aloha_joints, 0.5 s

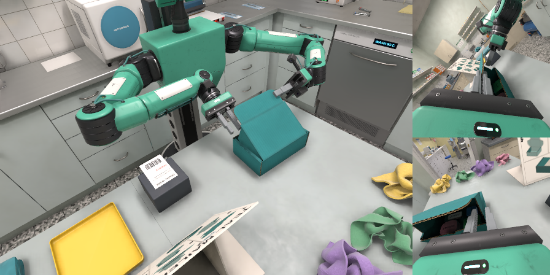R joints 100 35 -98 138 -149 99 110, 537 -103 112, 91 -1 -41, -7 -99 -12, 19. L joints 69 57 -68 113 -20 37 45, 534 85 160, 1 -100 0, -51 -1 -86, 2. Torso joints 487. Camera 997 -459 625, -64 35 -68, 55 83 -10
[1.204, 0.988, -1.179, 1.969, -0.356, 0.646, 0.788, 0.02, 1.753, 0.612, -1.702, 2.415, -2.605, 1.727, 1.917, 0.17, 0.487]

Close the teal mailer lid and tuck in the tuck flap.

[1.202, 0.987, -1.178, 1.967, -0.355, 0.646, 0.786, 0.00, 1.856, 0.728, -1.564, 2.324, -2.147, 1.591, 1.692, 0.07, 0.487]
